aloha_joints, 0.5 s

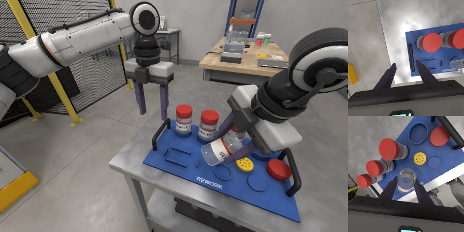R joints 114 29 -96 110 -78 71 -47, 433 -14 97, 21 26 -94, -75 -57 -32, 57. L joints 105 41 -85 88 102 -105 47, 489 223 118, -1 0 -100, -4 -100 0, 70. Torso joints 205. Base. Camera 152 29 389, 76 27 -60, 34 -94 0
[1.835, 0.713, -1.486, 1.541, 1.773, -1.838, 0.818, 0.54, 1.992, 0.503, -1.677, 1.917, -1.355, 1.244, -0.820, 0.44, 0.205, 0.000, 0.000, 0.000]

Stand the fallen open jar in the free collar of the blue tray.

[1.835, 0.714, -1.486, 1.542, 1.772, -1.837, 0.819, 0.54, 2.124, 0.547, -1.757, 2.136, -1.594, 1.376, -1.081, 0.37, 0.205, 0.000, 0.000, 0.000]
